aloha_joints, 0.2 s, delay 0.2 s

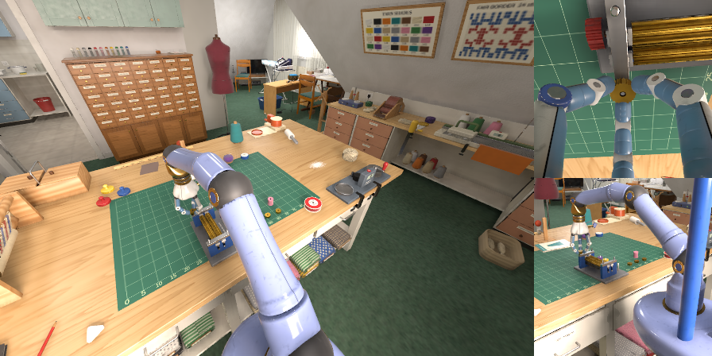R joints 2 49 19 57 -15 76 -135, 652 69 111, 0 0 -100, -86 52 0, 20, tips 0 -18 146, 16 9 146, -16 9 147. Torso joints 530. Camera 15 106 689, 68 -42 -60, -52 -85 0
[0.041, 0.852, 0.332, 0.996, -0.257, 1.331, -2.353, 0.14, 0.000, -0.018, 0.146, 0.016, 0.009, 0.146, -0.016, 0.009, 0.147, 0.530]

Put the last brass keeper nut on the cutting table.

[0.094, 0.867, 0.450, 0.992, -0.350, 1.351, -2.911, 0.04, 0.000, -0.006, 0.140, 0.002, 0.001, 0.139, 0.001, -0.002, 0.137, 0.530]
